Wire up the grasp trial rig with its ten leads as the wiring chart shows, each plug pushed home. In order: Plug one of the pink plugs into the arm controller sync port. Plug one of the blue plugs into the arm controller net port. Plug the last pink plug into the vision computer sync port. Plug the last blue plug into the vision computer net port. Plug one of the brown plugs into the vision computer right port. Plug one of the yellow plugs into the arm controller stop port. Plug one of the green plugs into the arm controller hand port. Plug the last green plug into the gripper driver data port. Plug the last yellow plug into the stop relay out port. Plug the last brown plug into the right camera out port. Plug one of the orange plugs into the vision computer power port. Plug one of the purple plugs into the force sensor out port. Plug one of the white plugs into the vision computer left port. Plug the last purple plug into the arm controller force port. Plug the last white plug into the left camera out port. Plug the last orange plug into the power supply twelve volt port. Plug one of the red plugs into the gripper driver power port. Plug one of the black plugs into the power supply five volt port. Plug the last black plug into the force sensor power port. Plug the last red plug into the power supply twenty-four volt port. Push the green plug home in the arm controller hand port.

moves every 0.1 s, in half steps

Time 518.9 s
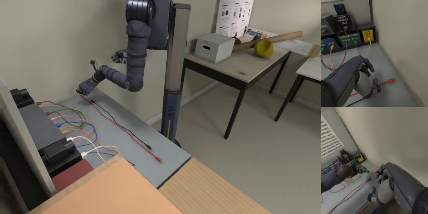C537 R436643564489553416401500514015t517525606i518568607m506544574r490540566l479539559e542608586 L382679526463586535569500572011t518471606i518435608m507456574r490460566l478461560e473626468

L452530555503502503500
L457532550
L467536537
L479538523502500501500e460490524
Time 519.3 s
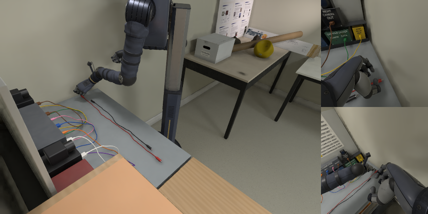C537 R436643564489553416401500514015t517525606i518568607m506544574r490540566l479539559e542608586 L374687536462585537569500572011t518471606i518435608m507456574r490460566l478461560e464624479

L491534510
L498524501e479496501
L502512501
hold
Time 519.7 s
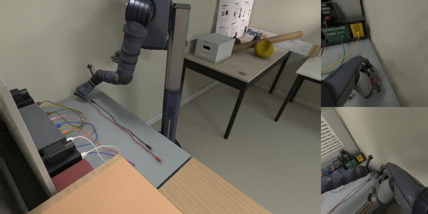C537 R436643564489553416401500514015t517525606i518568607m506544574r490540566l479539559e542608586 L373691537462585537569499572011t518471606i518435608m507456574r490460566l478461560e459623480

hold
L500500500
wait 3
L502502501
L504506501
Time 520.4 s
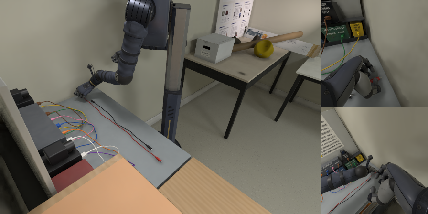C537 R436643564489553416401500513015t517525606i518568607m506544574r490540566l479539559e542608586 L373692537462585537569499572011t518471606i518435608m507456574r490460566l478461560e459623480

L504510501499500502500
L502512501
L500512500e490496499
L501512498
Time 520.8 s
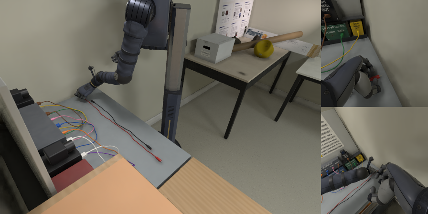C537 R436643564489553416401500513015t517525606i518568607m506544574r490540566l479539559e542608586 L373694537462584537569500572011t518471606i518435608m507456574r490460566l478461560e458623481

L499512496e488496497
L500510500
L500510500498502499500
L502508501
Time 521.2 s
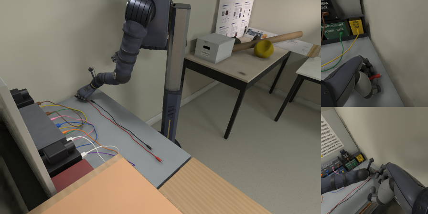C537 R436643564489553416401500514015t517525606i518568607m506544574r490540566l479539559e542608586 L373697536462585537570500571011t518471606i518435608m507456574r490460566l478461560e456622481

L500508500500500500500e490498499
L500506500
L500504500e488496497
L500506500
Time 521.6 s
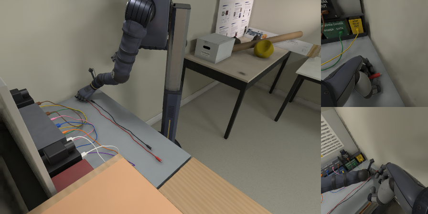C537 R436643564489553416401500514015t517525606i518568607m506544574r490540566l479539559e542608586 L373698537462585537570500572011t518471606i518435608m507456574r490460566l478461560e454621481

hold
L500504500
hold
L500502500
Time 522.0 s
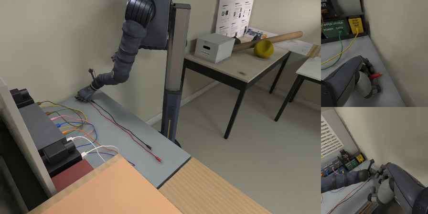C537 R436643564489553416401500514015t517525606i518568607m506544574r490540566l479539559e542608586 L373699536462585537570500572011t518471606i518435608m507456574r490460566l478461560e453621481

L500502500
L500504500
hold
L500500500
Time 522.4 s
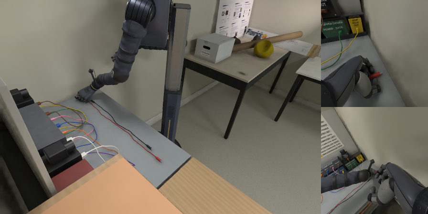C537 R436643564489553416401500514015t517525606i518568607m506544574r490540566l479539559e542608586 L373699536462585537570500572011t518471606i518435608m507456574r490460566l478461560e453621482

hold
hold
hold
hold
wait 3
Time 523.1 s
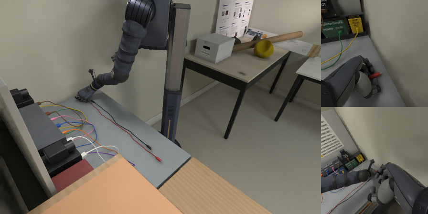C537 R436643564489553416401500514015t517525606i518568607m506544574r490540566l479539559e542608586 L373699536462585537570500572011t518471606i518435608m507456574r490460566l478461560e453621482

L500502500t500498500i500502500
Lt500495500i501505500
hold
Li501505500
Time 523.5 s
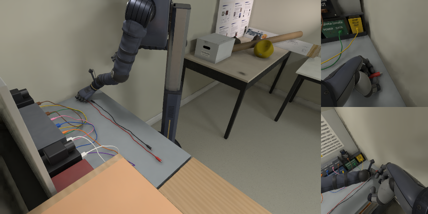C537 R436643564489553416401500514015t517525606i518568607m506544574r490540566l479539559e542608586 L373699536462585537570500572004t518467606i519439608m507456574r490460566l478461560e453621482

Li500505500
L500502500t499499500i500505500
Li499500500
L500504500t500499499i501503499l501500499
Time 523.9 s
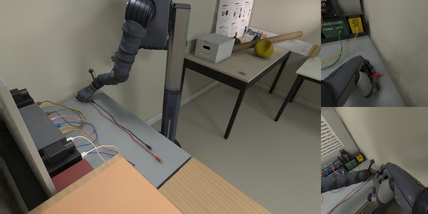C537 R436643564489553416401500514015t517525606i518568607m506544574r490540566l479539559e542608586 L373699537462585537570500572002t518466606i518442608m507456574r490460566l478461560e453621482

Lt500496498i501505497m500500497r500500497l501500497
hold
Lm500500497r500500497l501500497
L500500500i501505498m500500497r500500497l501500497
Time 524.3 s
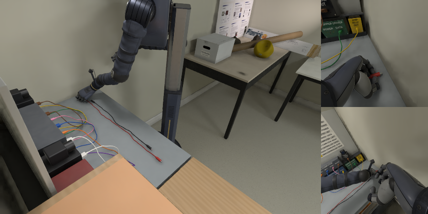C537 R436643564489553416401500514015t517525606i518568607m506544574r490540566l479539559e542608586 L373700537462585537570500572001t518466606i519444607m507456571r490460563l479461556e453621482

L501496498m500500497
L501490498t500497499i501503499m500500497r500500497l500500498
L501482498t500499499i500502499m500500497l500499498
L499474496500498500500r500499499l500499499
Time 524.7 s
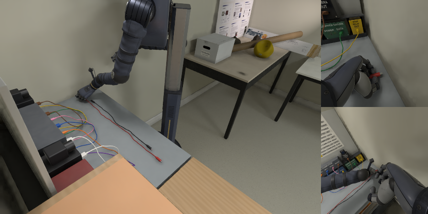C537 R436643564489553416401500513015t517525606i518568607m506544574r490540566l479539559e542608586 L373697536462585537570500572001t518466606i519443608m507456567r490460560l479461554e454621480

L497468487500496500500m500500499l500499500
L493462479500492500500m500500501
L488462474498488499500
L487466472499486498500
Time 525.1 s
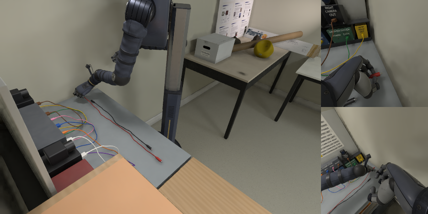C537 R436643564489553416401500513015t517525606i518568607m506544574r490540566l479539559e542608586 L372689531460585533564500576001t518466606i518443608m507456567r490459560l479460554e456622476

L487468472501486498500
L485468471500486500500
L486468469498486499500
L486468469498486499500e491498487
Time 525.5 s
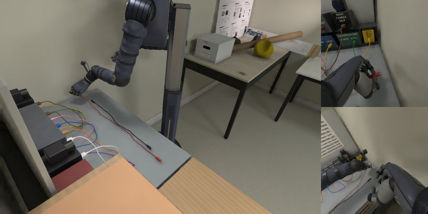C537 R436643564489553416401500513015t517525606i518568607m506544574r490540566l479539559e542608586 L369682524457586529556500583001t518466606i518443608m507456567r490459560l479460554e456622474

L486468469499486498500
L486468469501486498500
L486468467500486500500
L489470466500484500500
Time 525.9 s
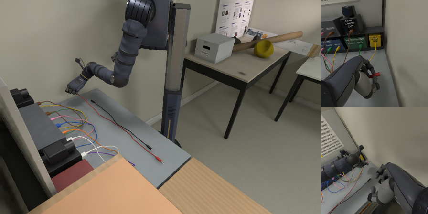C537 R436643564489553416401500513015t517525606i518568607m506544574r490540566l479539559e542608586 L365675517455586524547500588001t518466606i518443608m507456567r490459560l479460554e454622471

L492470462501482498500
L496474462502480499500
L500478461504478499500
L505480460504476499500
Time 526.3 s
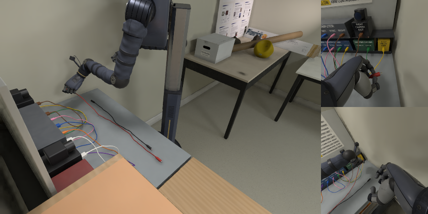C537 R436643564489553416401500513015t517525606i518568607m506544574r490540566l479539559e542608586 L365669508453586519532497595001t518466606i518443608m507456567r490459560l479460554e455622470

L507482458504476499500e505500491
L509484459505476497500
L509484459507476498500
L509486459506476500500
